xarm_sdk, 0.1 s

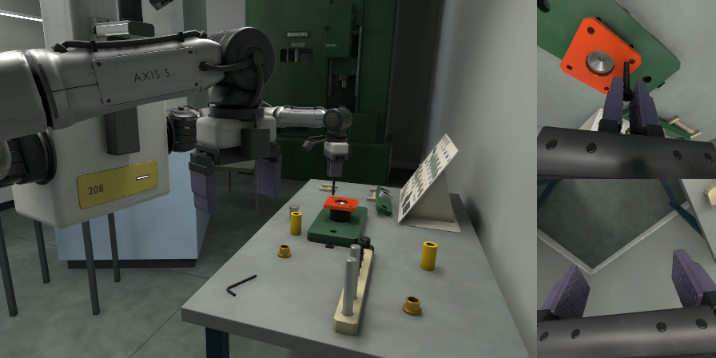R 503 -125 1138, 0 0 -100, 30 96 0, 94. L 355 611 997, 0 0 -100, -64 77 0, 12. Base. Camera 791 -517 1288, -50 82 -26, 85 52 1
right.set_servo_cartesian([503.3, -125.2, 1138.2, 180.0, 0.1, 162.8])
right.set_gripper_position(850)
left.set_servo_cartesian([355.3, 610.9, 996.8, -179.8, -0.1, -140.3])
left.set_gripper_position(104)
base.move(0.0, 0.0, 0.0)

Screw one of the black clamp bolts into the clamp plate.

right.set_servo_cartesian([503.8, -125.4, 1138.1, 180.0, 0.1, 162.7])
left.set_servo_cartesian([350.6, 617.4, 993.8, -179.9, 0.0, -140.0])
left.set_gripper_position(0)
